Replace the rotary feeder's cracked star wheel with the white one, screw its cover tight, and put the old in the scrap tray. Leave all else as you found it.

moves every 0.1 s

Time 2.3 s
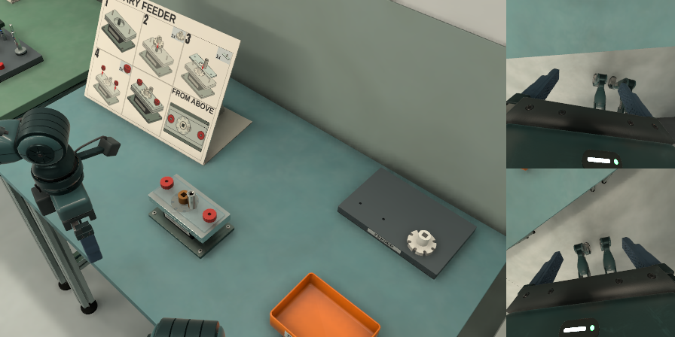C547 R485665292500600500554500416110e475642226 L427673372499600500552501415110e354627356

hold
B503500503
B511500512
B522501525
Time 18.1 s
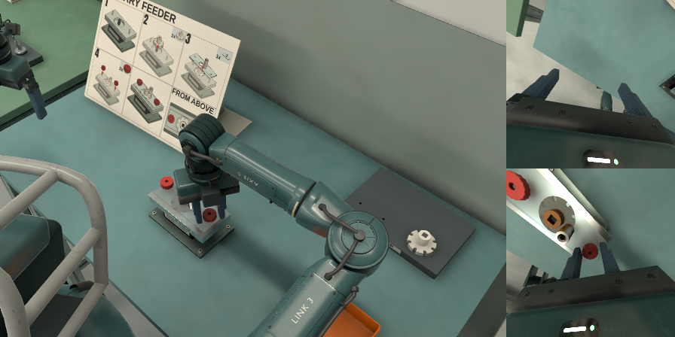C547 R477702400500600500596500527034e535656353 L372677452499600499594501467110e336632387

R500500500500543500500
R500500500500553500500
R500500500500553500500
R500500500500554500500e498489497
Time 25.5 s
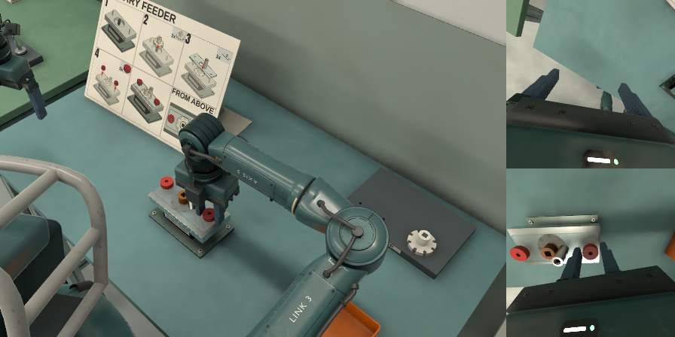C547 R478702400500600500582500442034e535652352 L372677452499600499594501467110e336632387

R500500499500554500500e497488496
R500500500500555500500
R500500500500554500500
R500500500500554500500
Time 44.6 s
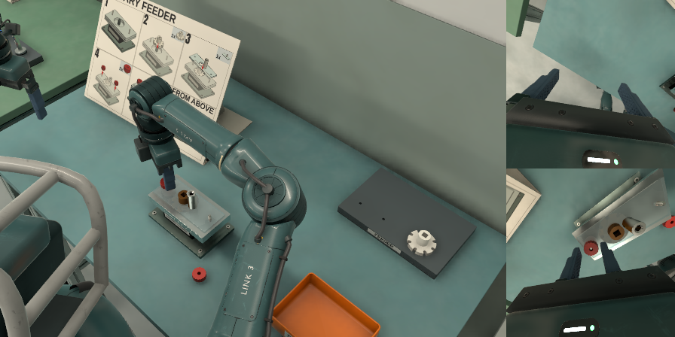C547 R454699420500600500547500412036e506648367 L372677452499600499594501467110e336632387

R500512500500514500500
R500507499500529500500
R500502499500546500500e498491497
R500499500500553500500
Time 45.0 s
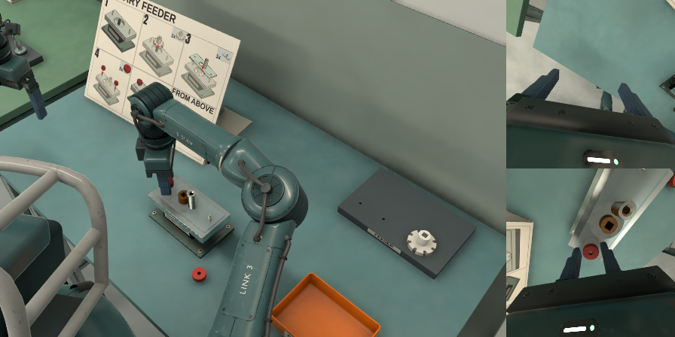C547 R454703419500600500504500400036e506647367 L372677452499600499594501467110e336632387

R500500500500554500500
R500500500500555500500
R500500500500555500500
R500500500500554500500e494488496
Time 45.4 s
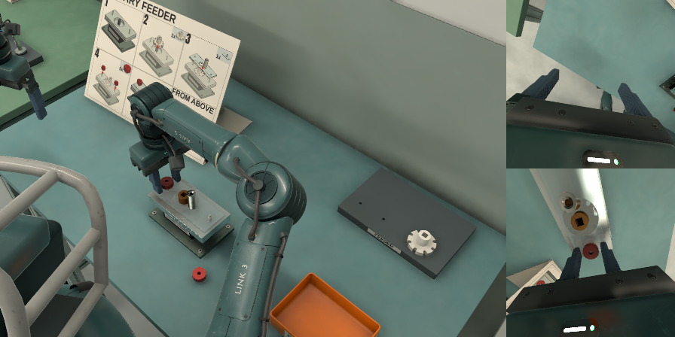C547 R453703419500600500423500436036e504643366 L372677452499600499594501467110e336632387

R501500500500554500500
R500499500500555500500
R500500500500555500500
R500500500500555499500
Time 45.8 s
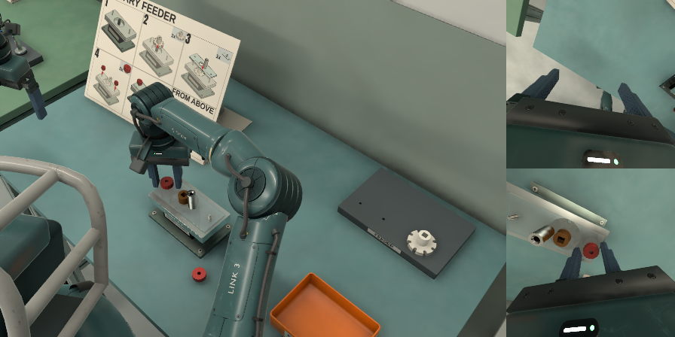C547 R452703420500600500401500514036e502638364 L372677452499600499594501467110e336632387

R500500500500551500500
R500500500500532500500
hold
hold
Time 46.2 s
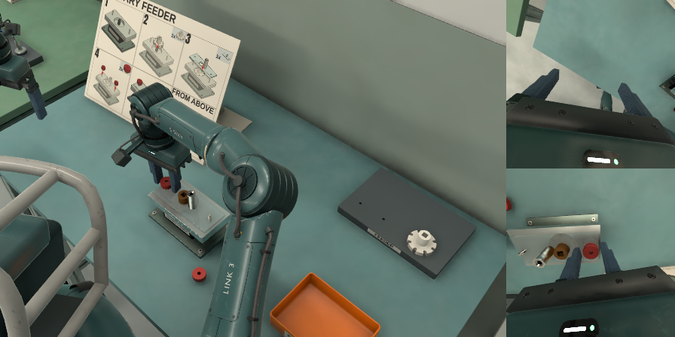C547 R452703420500600500414500551036e500636363 L372677452499600499594501467110e336632387

R500500500500500500481
hold
hold
hold
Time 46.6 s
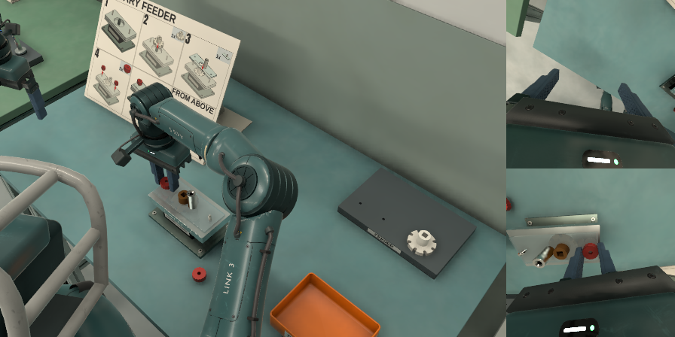C547 R452703420500600500414500551027e500636363 L372677452499600499594501467110e336632387

hold
hold
R500500500500478500500e501501501
R500500500500458500500
R500499500500451500500
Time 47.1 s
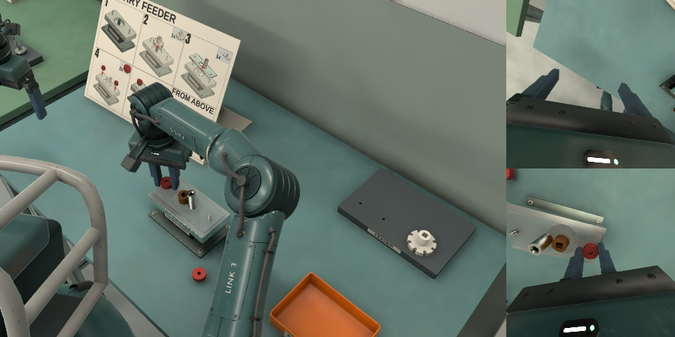C547 R452703420500600500401500514026e501637363 L372677452499600499594501467110e336632387

R500499500500450500500
R500499500500449500500
R500500500500450500500
R501500500500450500500
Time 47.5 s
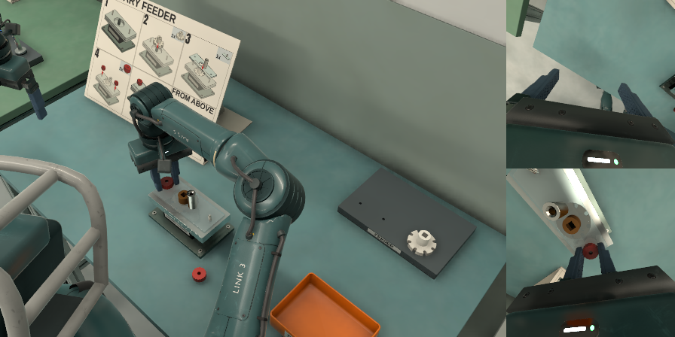C547 R453703419500600500414500450026e504642365 L372677452499600499594501467110e336632387

R501500500500450500500
R501500500500451500500e503506502
R501500500500450500500
R501500500500450500500
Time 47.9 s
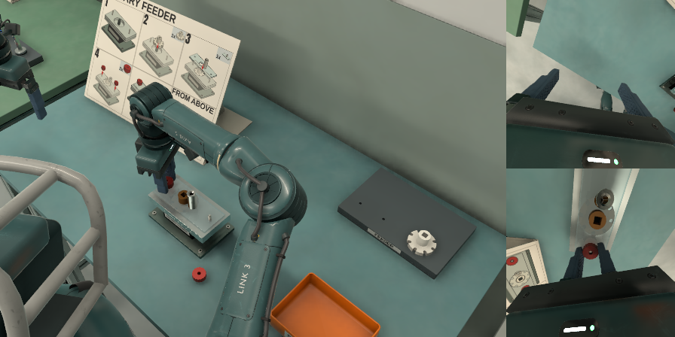C547 R453703419500600500472500404026e505645366 L372677452499600499594501467110e336632387

R501500500500450500500
R501500500500450500500
R501500500500450500500
R501500500500451500500
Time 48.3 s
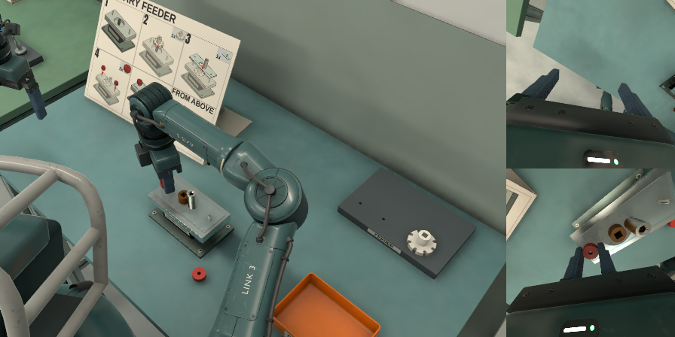C547 R454703420500600500553500415026e507649368 L372677452499600499594501467110e336632387

R501500500500450500500e502505501
R501500500500450500500
R501500500500451500500
R501499500500450500500
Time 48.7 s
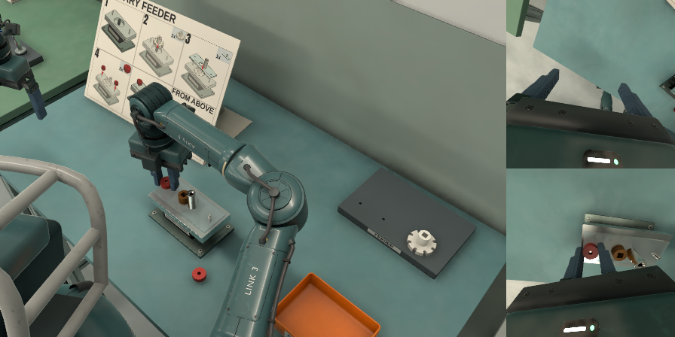C547 R454703421500600500597500474026e507652368 L372677452499600499594501467110e336632387

R501499500500450500500
R501499500500450500500
R500499500500454500514
R500500500500472500507
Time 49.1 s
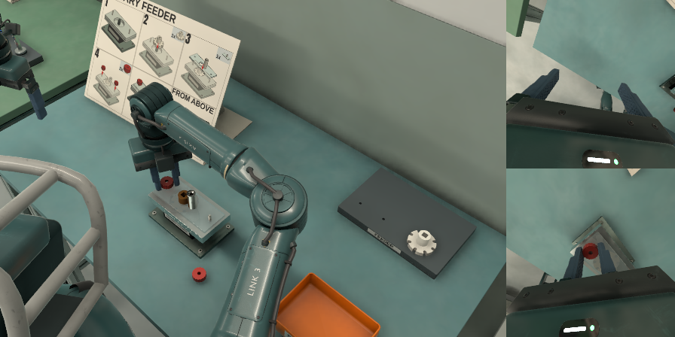C547 R453702421500600500591500542032e508655369 L372677452499600499594501467110e336632387

R500500500500490500500
R500500500
R500500500500504500500
R500500500500522500500e498494499
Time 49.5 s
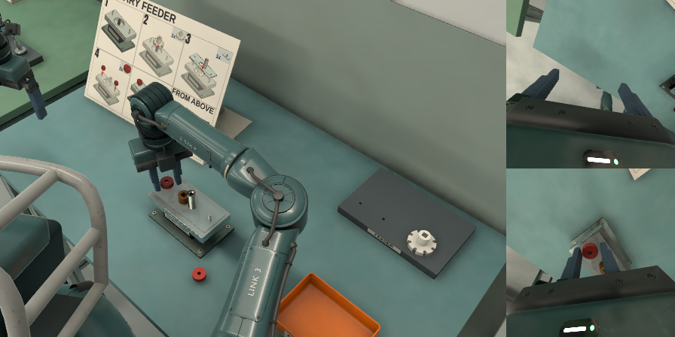C547 R454703421500600500592500539033e508655369 L372677452499600499594501467110e336632387

R499500500500543500500
R499500500500552500500
R500500500500553500500
R500500500500554500500
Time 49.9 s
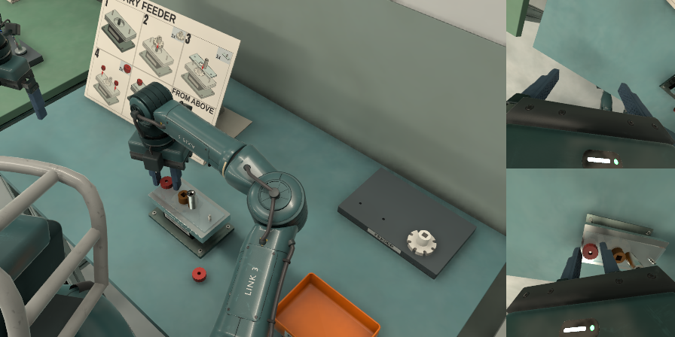C547 R454703421500600500594500465033e507653369 L372677452499600499594501467110e336632387

R500500500500555500500e499491497
R500500500500555500500
R500500500500553500500
R500500500500553500500
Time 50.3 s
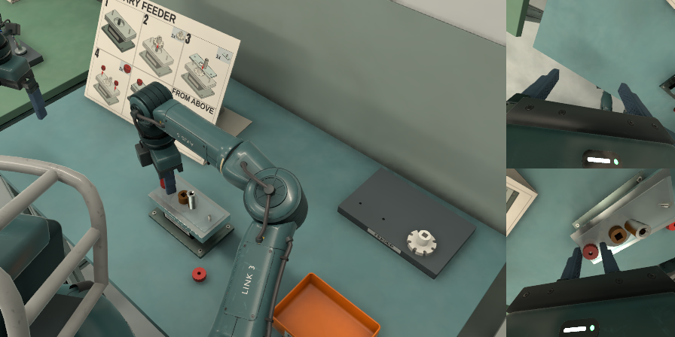C547 R454702420500600500538500408033e506649368 L372677452499600499594501467110e336632387

R500500500500554500500
R500500500500554500500e497489496
R500499500501554500500
R500500500501554500500
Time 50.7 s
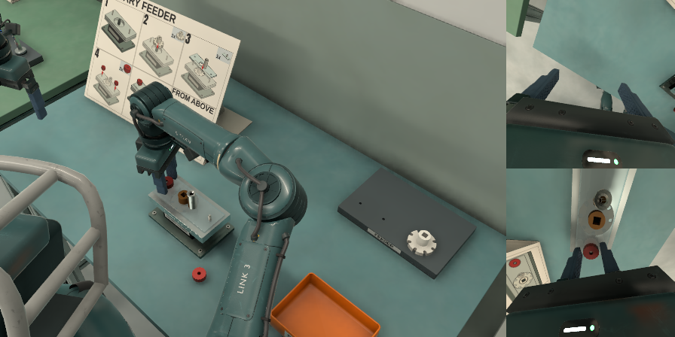C547 R454702419500600500459500409033e505645366 L372677452499600499594501467110e336632387

R500500500500554500500
R500500500500554500500
R500500500500553500500
R500500500500553500500e494488495
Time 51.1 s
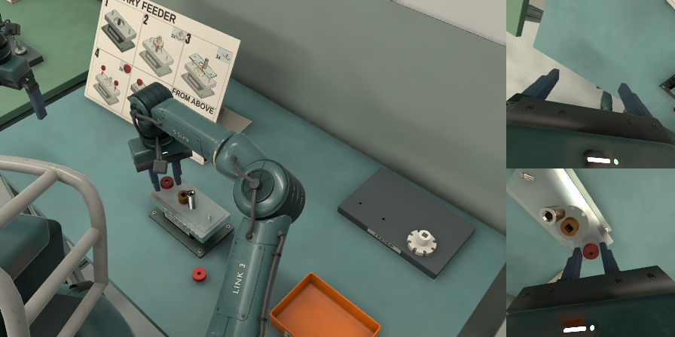C547 R453703419500600500406500467033e504642365 L372677452499600499594501467110e336632387

R500500500500554500500
R500500500500554500500
R500500500500554500500
R500500500500554500500
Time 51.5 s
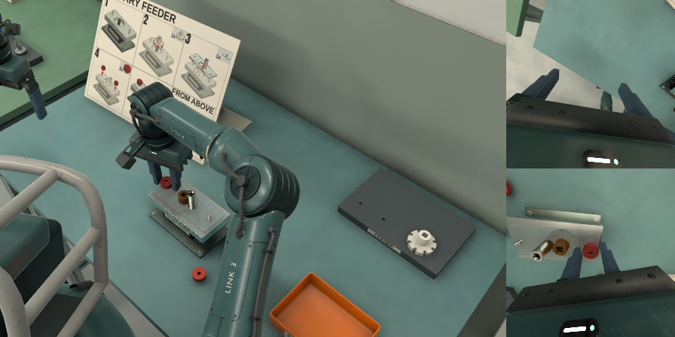C547 R452703420500600500411500546033e501637363 L372677452499600499594501467110e336632387

R500500500500553500500e490488494
R500500500500553500500
R500499500500554500500
R500500500500554500500
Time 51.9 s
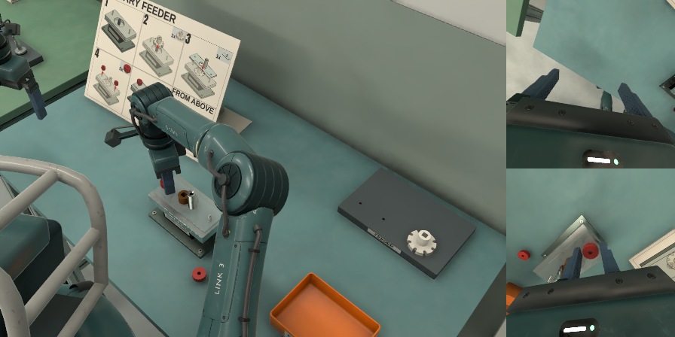C547 R452702421500600500472500596033e497632361 L372677452499600499594501467110e336632387

R500500500500554500500
R500500500500554500500
R500500500500550500500
R500500500499531500500
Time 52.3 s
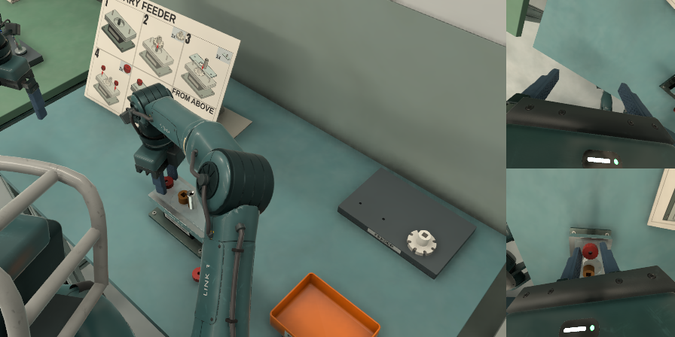C547 R453703421500600500540500592033e492628358 L372677452499600499594501467110e336632387

R500500500499511500500
R500500500500502500500
R500500500500500500487
hold
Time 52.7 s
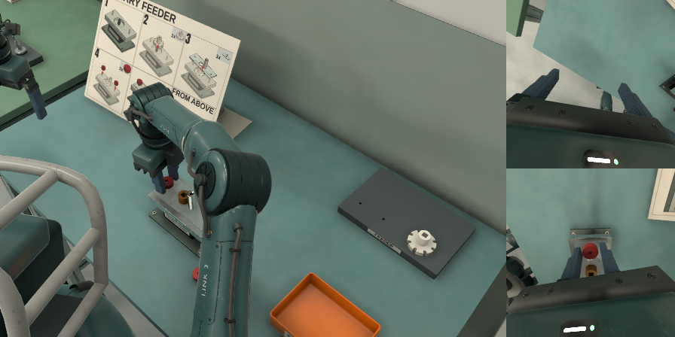C547 R453702421500600499549501587029e491627358 L372677452499600499594501467110e336632387

hold
hold
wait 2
R500500500501478500500
R500500500501456500500
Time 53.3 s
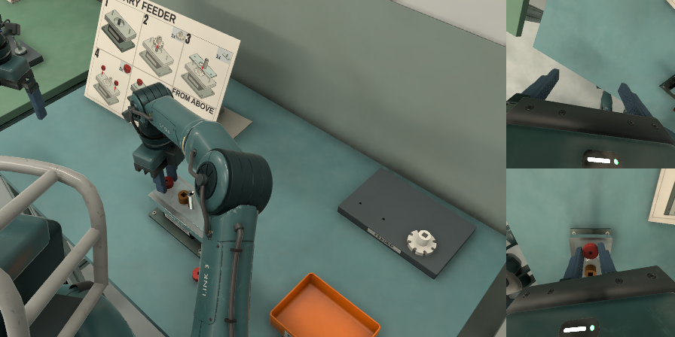C547 R452702421500600499537501593027e492628358 L372677452499600499594501467110e336632387

R500500500500448500500
R500500500500448500500e509508505
R500500500500448500500
R500500500500448500500
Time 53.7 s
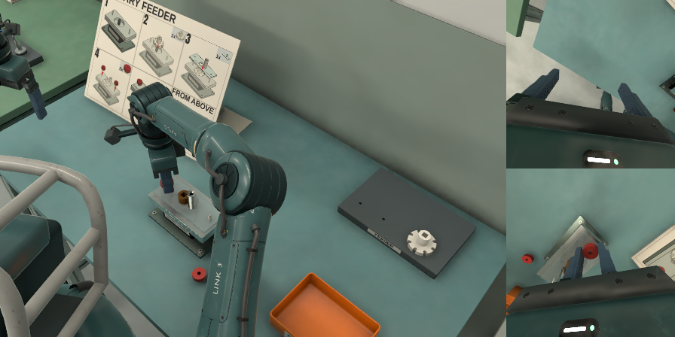C547 R452702421500600500460501592027e497632361 L372677452499600499594501467110e336632387

R500500500500448500500
R500500500500448500500
R500500500500447500500
R501500500500447501500
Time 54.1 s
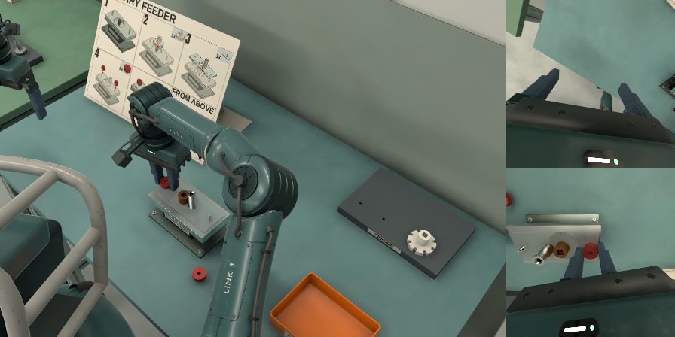C547 R452702420501600500407501537027e501637363 L372677452499600499594501467110e336632387

R501500500500447501500
R501500500500447500500e505508503
R500500500500448500500
R500500500500447500500
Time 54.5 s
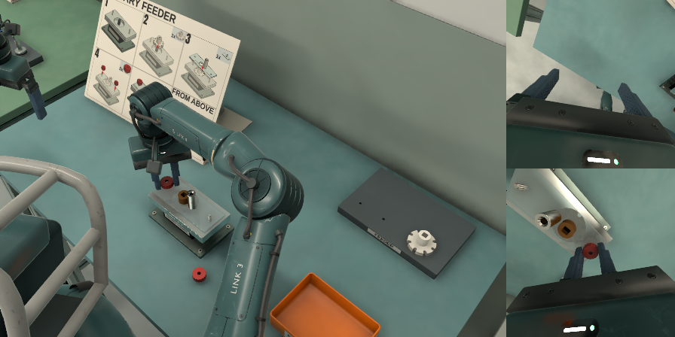C547 R453702419500600500409500460027e503641365 L372677452499600499594501467110e336632387

R501500500500448500500
R501500500500448500500
R501500500500448500500
R501500500500448500500e503507503
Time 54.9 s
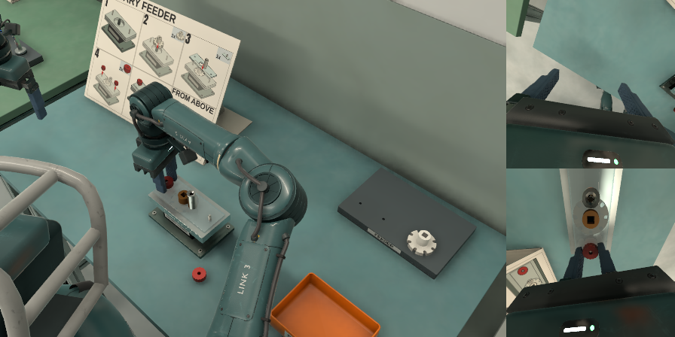C547 R453702419500600500464500407027e506646366 L372677452499600499594501467110e336632387

R501500500500447500500
R501500500500448500500
R501500500500448500500
R501500500500448500500
